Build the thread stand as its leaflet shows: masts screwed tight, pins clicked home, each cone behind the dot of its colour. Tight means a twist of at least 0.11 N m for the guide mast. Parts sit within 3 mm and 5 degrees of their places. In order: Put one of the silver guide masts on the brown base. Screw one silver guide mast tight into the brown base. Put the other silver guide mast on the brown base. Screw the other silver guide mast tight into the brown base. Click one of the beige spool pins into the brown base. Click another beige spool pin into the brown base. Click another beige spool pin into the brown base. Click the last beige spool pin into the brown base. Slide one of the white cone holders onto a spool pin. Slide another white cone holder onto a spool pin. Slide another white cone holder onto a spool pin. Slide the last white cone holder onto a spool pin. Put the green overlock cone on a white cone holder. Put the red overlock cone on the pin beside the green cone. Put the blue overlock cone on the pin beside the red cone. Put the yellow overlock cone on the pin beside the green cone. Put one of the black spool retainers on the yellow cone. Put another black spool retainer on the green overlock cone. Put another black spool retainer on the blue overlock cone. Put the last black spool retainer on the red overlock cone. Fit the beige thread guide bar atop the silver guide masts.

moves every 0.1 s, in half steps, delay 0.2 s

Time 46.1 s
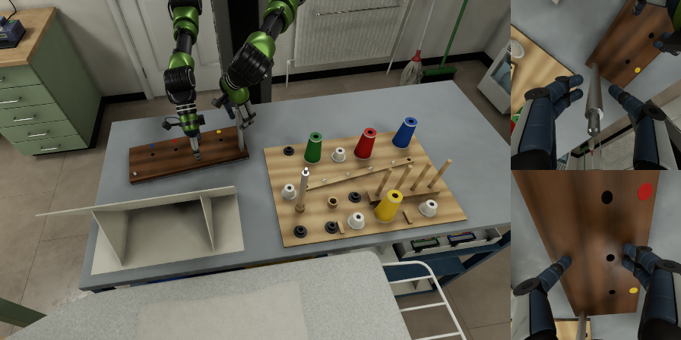C553 R443695424500600500478500598073t500455645i512545646m488546646e437619525 L482663422501600500414500551036t500527646i512474647m488474646e525598494

L500498500498390501500
L502500499498390501500
L502500499498390501500
L502500499498390501500
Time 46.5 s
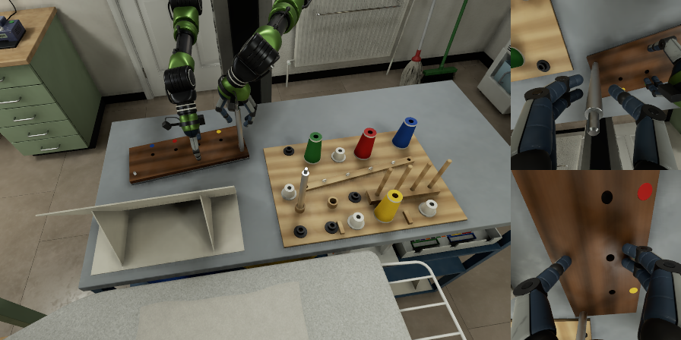C553 R443695424500600500478500598073t500455645i512545646m488546646e437619525 L482663422501600501400501498036t500527646i512474647m488474646e528606504

L502500499498390501500
L500500500498396501500
L500498500498424501500
hold
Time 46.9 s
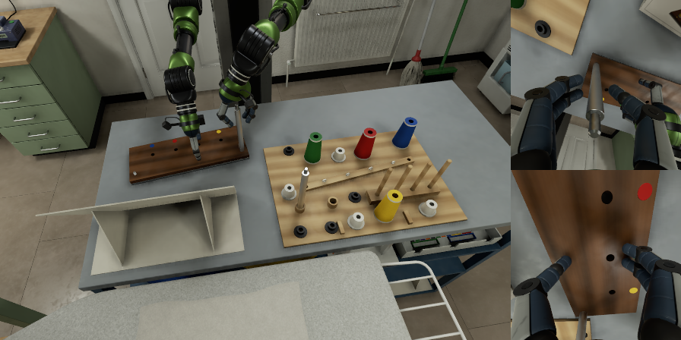C553 R443695424500600500478500598073t500455645i512545646m488546646e437619525 L482663422500600501420501440036t500527646i512474647m488474646e529610512

hold
Lt500496500i500505500m500503501
Lt500495500i500506500m500504501
Lt500495500m500505500
